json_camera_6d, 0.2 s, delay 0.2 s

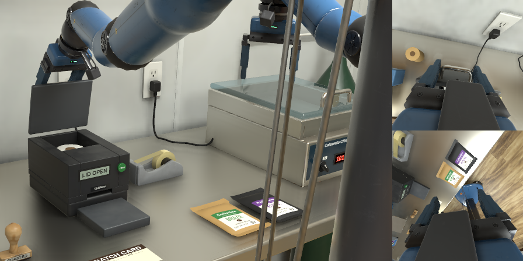R 157 -122 1301, -7 95 31, 99 9 -7, 94. L -342 -115 1464, -43 60 67, 77 -14 62, 79. Camera 620, 7 -95 -31
{"right": {"position": [0.157, -0.122, 1.301], "rotation": [0.099, -0.299, 0.949, 0.993, 0.094, -0.074], "gripper": 0.094}, "left": {"position": [-0.342, -0.115, 1.464], "rotation": [-0.473, -0.784, 0.403, 0.768, -0.142, 0.624], "gripper": 0.079}}

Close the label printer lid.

{"right": {"position": [0.157, -0.122, 1.301], "rotation": [0.099, -0.299, 0.949, 0.993, 0.094, -0.074], "gripper": 0.094}, "left": {"position": [-0.335, -0.111, 1.456], "rotation": [-0.472, -0.788, 0.396, 0.769, -0.148, 0.622], "gripper": 0.076}}
